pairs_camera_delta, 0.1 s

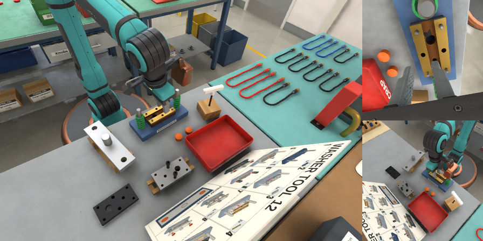R -62 -49 650, 8 54 84, -63 -62 46, 29. Camera 575, 6 -63 -77

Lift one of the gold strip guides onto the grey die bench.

position x=-1 y=+10 z=+15 rotation rx=+0.2 ry=+0.1 rz=-0.1
